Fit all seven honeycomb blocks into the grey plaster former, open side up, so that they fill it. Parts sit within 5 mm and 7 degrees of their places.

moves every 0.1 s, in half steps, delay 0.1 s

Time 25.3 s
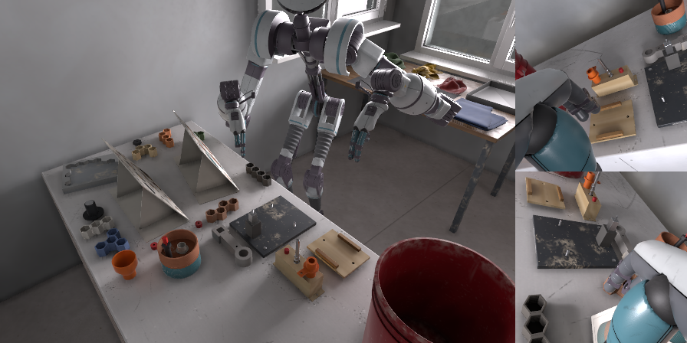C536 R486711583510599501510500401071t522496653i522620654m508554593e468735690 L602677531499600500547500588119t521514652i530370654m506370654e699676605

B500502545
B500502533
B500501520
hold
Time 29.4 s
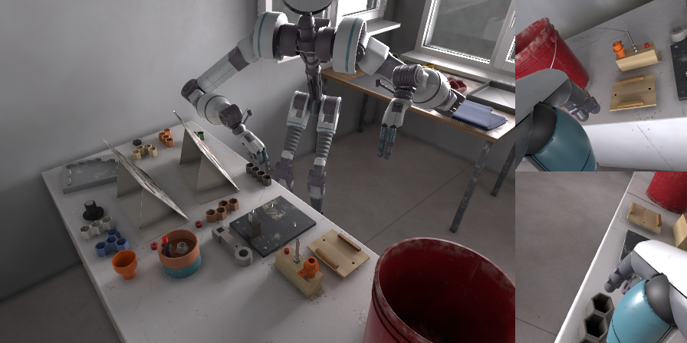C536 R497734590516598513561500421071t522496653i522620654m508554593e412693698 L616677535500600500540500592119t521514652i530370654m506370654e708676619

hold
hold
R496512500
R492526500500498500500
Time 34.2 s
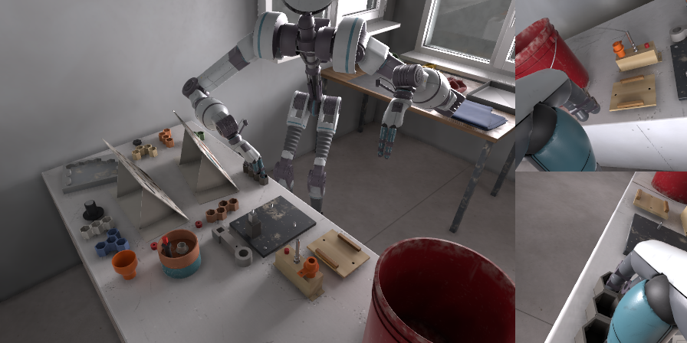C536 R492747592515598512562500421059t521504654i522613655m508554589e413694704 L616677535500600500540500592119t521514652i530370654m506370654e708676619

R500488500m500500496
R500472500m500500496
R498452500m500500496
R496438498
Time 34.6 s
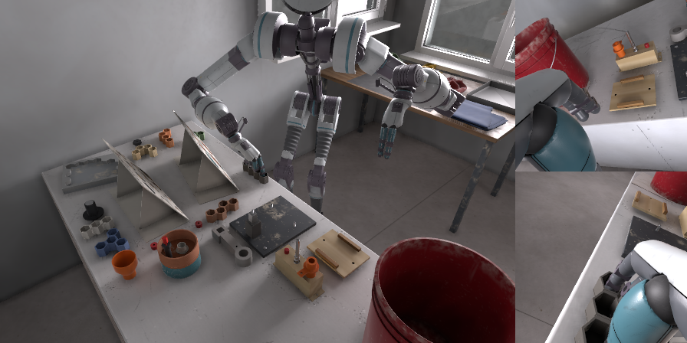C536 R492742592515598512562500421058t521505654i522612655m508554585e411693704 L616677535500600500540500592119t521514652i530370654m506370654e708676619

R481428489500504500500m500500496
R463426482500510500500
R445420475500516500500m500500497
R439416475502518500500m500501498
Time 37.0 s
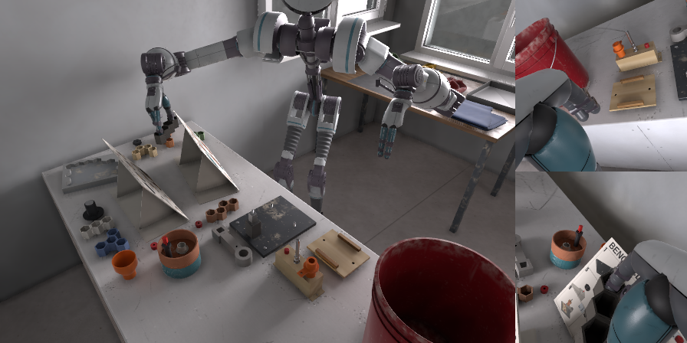C536 R395673568520598495469501405059t522504654i522612655m508556578e394656704 L616677535500600500540500592119t521514652i530370654m506370654e708676619

R392500507498532502500e497482516
R391498511500532502500e495482512
R393498515500532504500e498484510
R395498519500534504500
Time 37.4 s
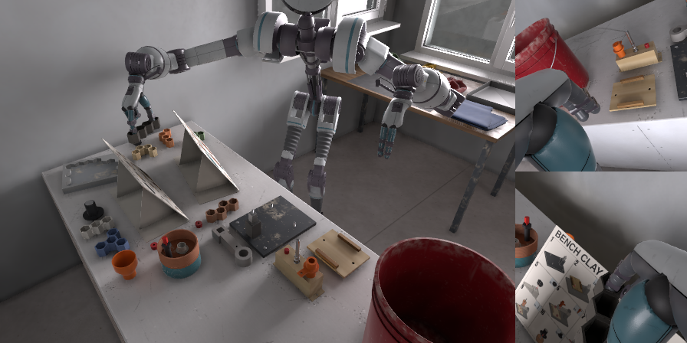C536 R376673569518598491451501413059t522504654i522612655m508556578e393653706 L616678535500600500540500592119t521514652i530370654m506370654e708676619

R395488523500534504500
R395490527502532502500
R394490531500532502500
R392496535500532502500
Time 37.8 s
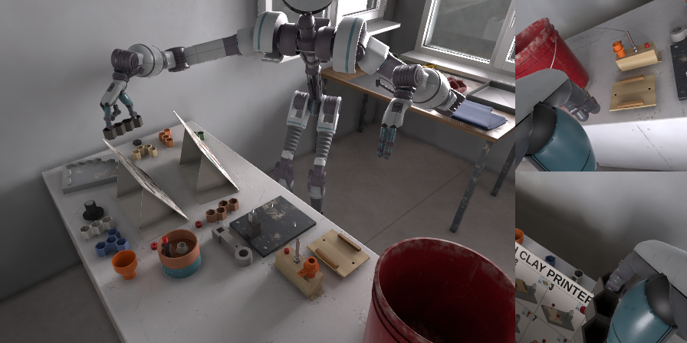C536 R350670575515598486430501429059t522504654i522612655m508556578e393651707 L616678535500600500540500592119t521514652i530370654m506370654e708676620

R394502539500530502500
R398506541500530502500
R400512541500530502500e498490504
R404524541502528504500
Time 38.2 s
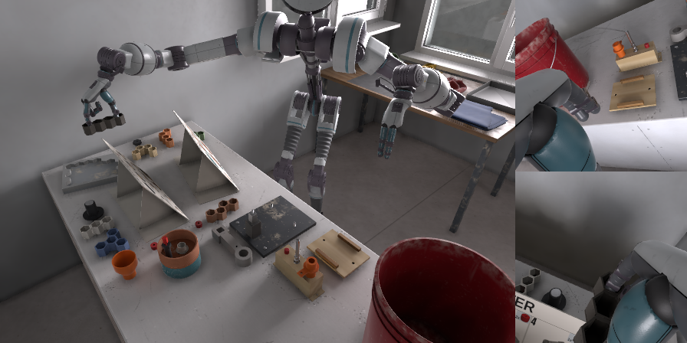C536 R331671582513598483418501443059t522504654i522612655m508556578e393649707 L616677535500600500540500592119t521514652i530370654m506370654e708676619

R426552534502522504500
R451582526500516502500
R469602517500510502500
R479606511500506502500
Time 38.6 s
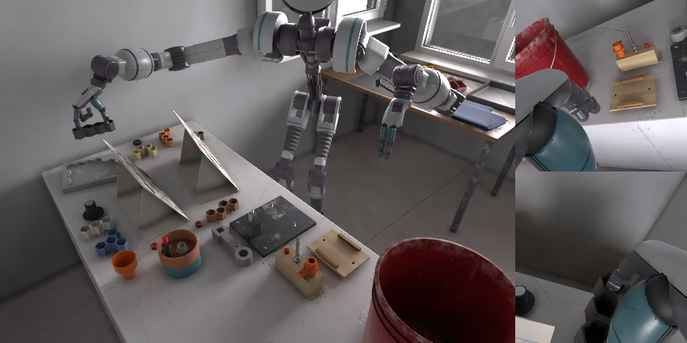C536 R319686588510598482411501454059t522504654i522612655m508556578e393652709 L616677535500600500540500592119t521514652i530370654m506370654e708676619

R484610507500506502500
R484612507500506502500e508530500
R482612509500506502500e508532496
R482606509500506502500e510536492
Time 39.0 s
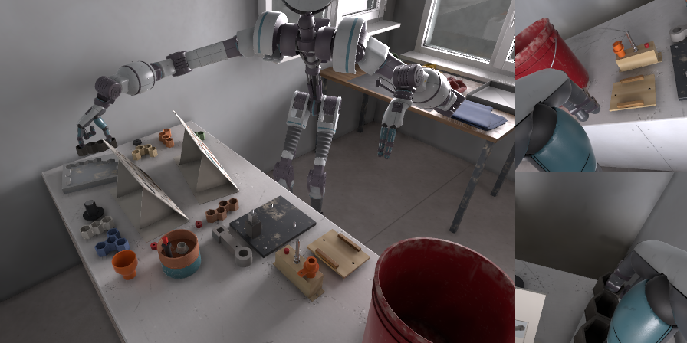C536 R315709589509598482409500458059t522504654i522612655m508556578e395659709 L616677535500600500540500592119t521514652i530370654m506370654e708676619

R484600507500506500500e511538487
R486588505
R488570503500504502500
R490548502
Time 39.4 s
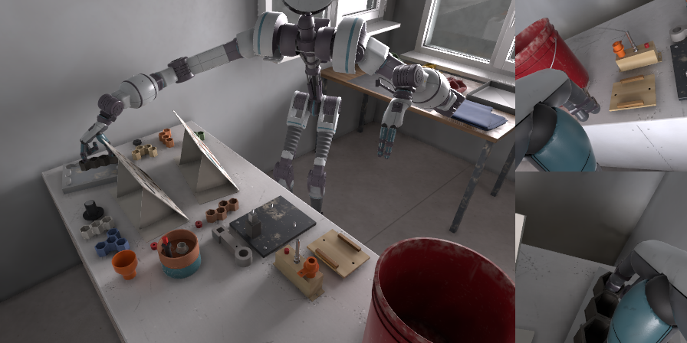C536 R312728591508598482408500460059t522504654i522612655m508556578e398666706 L616677535500600500540500592119t521514652i530370654m506370654e708676619

R496524500
hold
R500498502
hold
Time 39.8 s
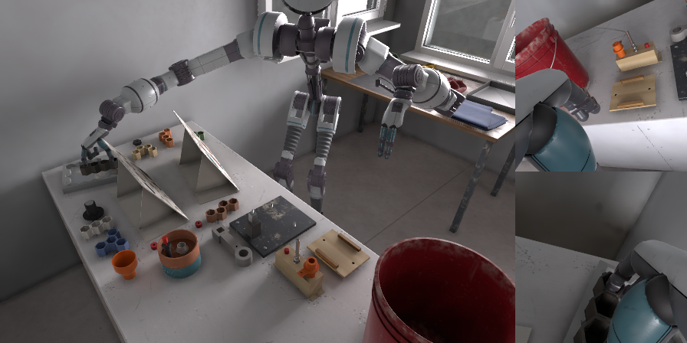C536 R311732591508598482408500461059t522504654i522612655m508556578e398668705 L616677535500600500540500592119t521514652i530370654m506370654e708676619

hold
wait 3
R500496500
hold
hold
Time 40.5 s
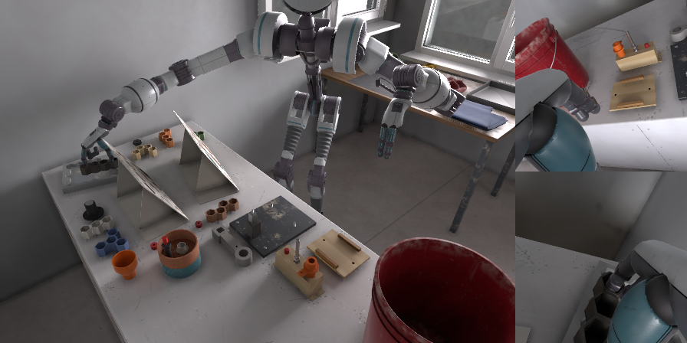C536 R311731591507598482408500461059t522504654i522612655m508556578e398668705 L616677535500600500540500592119t521514652i530370654m506370654e708676619

hold
R500508502
R500518504502502500500
R500524504
R502522502
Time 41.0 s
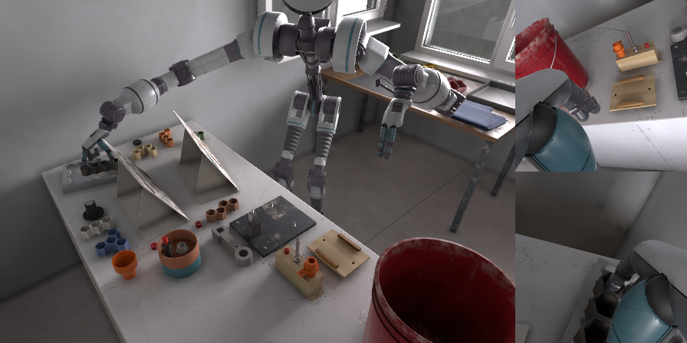C536 R311734591507598482408500462059t522504654i522612655m508556578e399669704 L616677535500600500540500592119t521514652i530370654m506370654e708676619

R502520502500502500500
R502520502
R502518502
R500516500
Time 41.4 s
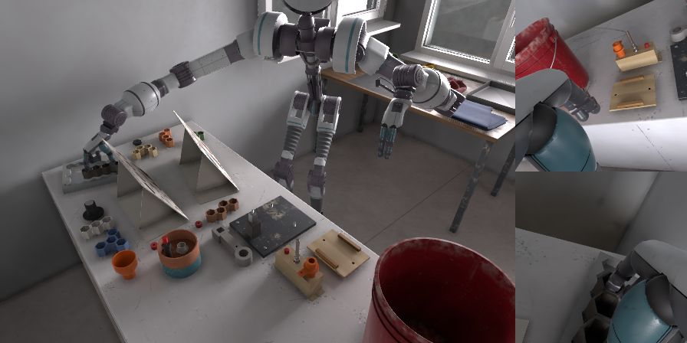C536 R311739592507598482407500463059t522504654i522612655m508556578e399671704 L616677535500600500540500592119t521514652i530370654m506370654e708676619

R500514500
R502512500
R502514500
R504520498502498502500
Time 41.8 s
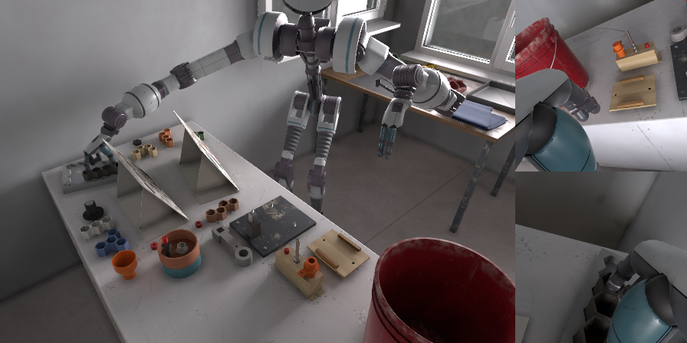C536 R311741592508598482407500463059t523505654i522613655m508556578e400672703 L616677535500600500540500592119t521514652i530370654m506370654e708676619

R504522498
R502520498
R502510500
R502504500
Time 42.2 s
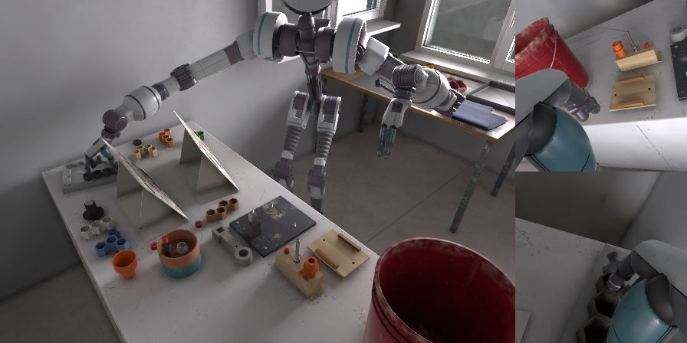C536 R311744591507598483408500462059t522505654i522613655m508556578e400673702 L616677535500600500540500592119t521514652i530370654m506370654e708676619

hold
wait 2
R502502500t500514500i500484501
Rt500501500i500500501
Rt500499500i500501500
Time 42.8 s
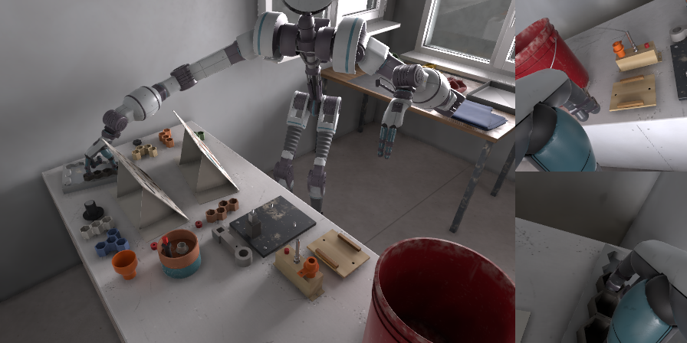C536 R311744591507598483408500462059t522505654i522614655m508556578e400674702 L616677535500600500540500592119t521514652i530370654m506370654e708676619

hold
Rt500499500i500499500
Rt500499500i501500500
Rt500494500i500504500m500500501
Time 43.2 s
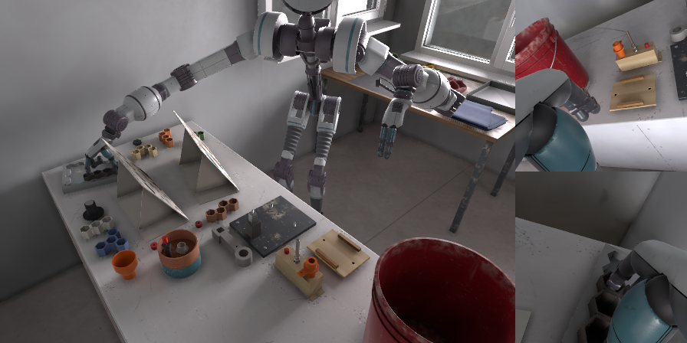C536 R311744591507598483408500462062t522503654i522616655m508556578e400674702 L616677535500600500540500592119t521514652i530370654m506370654e708676619

Rt500493500i500505500m500499507
Rm500498509
Ri499500500m500498509
R500494500m500500507
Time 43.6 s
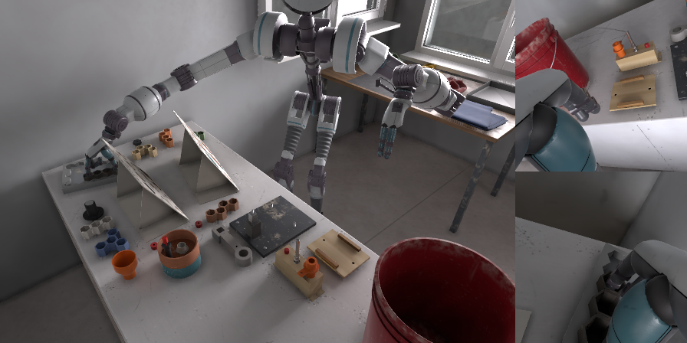C536 R311745591507598483408500462071t522496654i522621655m508553587e400674702 L616677535500600500540500592119t521514652i530370654m506370654e708676619

R500484500m500501505
R500472502
R500464500
R500456500m500500501
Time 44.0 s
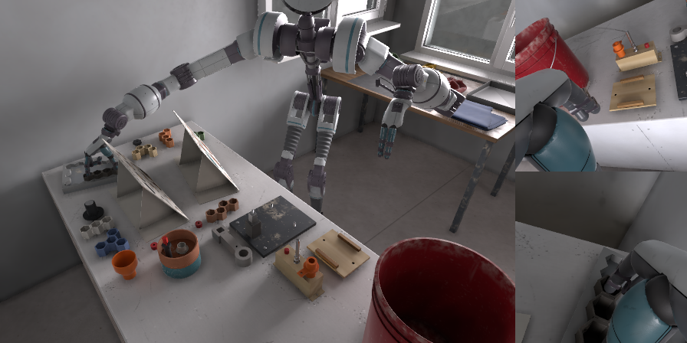C536 R311740591507598483408500462071t522496654i521620655m508554592e400672704 L616677535500600500540500592119t521514652i530370654m506370654e708676619

R500450502e489472511
R498442502500500498500
R498432500
R500420500
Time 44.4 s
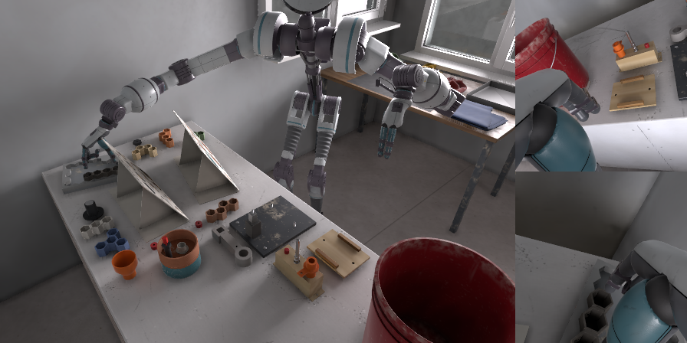C536 R311728592507598483407500462071t522496654i521620655m508554593e398666706 L616677535500600500540500592119t521514652i530370654m506370654e708676619

R502406502
R500396504
R500390504
R500390504
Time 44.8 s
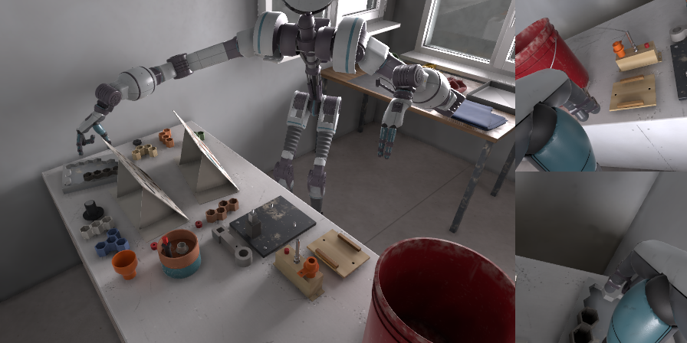C536 R311707592507598483407500462071t522496654i521620655m508554593e395659708 L616677535500600500540500592119t521514652i530370654m506370654e708676619

R498392504e488460503
R498392502498500500500e488462499
R498390500e490468492
R498388500e493470486
